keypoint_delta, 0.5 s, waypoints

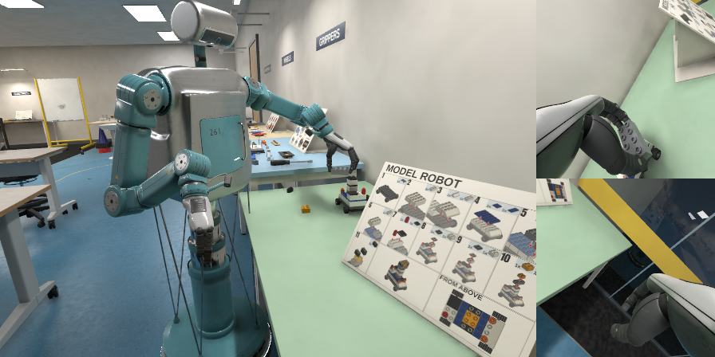R -157 356 639, 0 100 0, 22 0 -98, 15, tips 15 26 124, 15 68 125, 7 44 74. L 256 277 1091, 0 100 0, -95 0 32, 57, tips 15 -8 125, 24 -80 125, 6 -80 125. Base. Camera 458, -1 27 96, 100 4 0

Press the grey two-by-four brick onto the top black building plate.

R500500500501500496499500504t500500500i500500500m500500500 L553506554511500475490500528t503456489i498523495m499523493
